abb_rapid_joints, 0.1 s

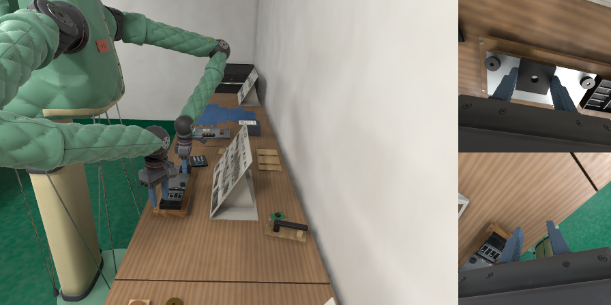R joints 40 79 -82 138 -129 71 -82, 396 -359 185, 0 0 -100, -54 -84 0, 40. L joints 79 27 -132 124 -130 60 -67, 424 59 81, 0 0 -100, 0 -100 0, 53. Torso joints 932. Base. Camera 604 -1183 745, 1 91 -42, 100 0 3
T_ROB_R: MoveAbsJ [40.4,78.8,-81.8,138.3,-128.6,71.3,-81.6], vmax, fine, tool0;
T_ROB_R: g_MoveTo 40.1;
T_ROB_L: MoveAbsJ [78.7,26.9,-132.0,124.4,-130.0,60.0,-67.5], vmax, fine, tool0;
T_ROB_L: g_MoveTo 52.9;
Set_torso [932.3];
Set_base [0.0,0.0,0.0];

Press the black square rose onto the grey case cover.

T_ROB_R: MoveAbsJ [40.3,78.8,-81.9,138.2,-128.6,71.2,-81.7], vmax, fine, tool0;
T_ROB_L: MoveAbsJ [78.4,27.0,-131.6,124.2,-130.1,60.2,-67.7], vmax, fine, tool0;
T_ROB_L: g_MoveTo 42.9;
Set_torso [933.2];
Set_base [-0.1,0.0,0.0];
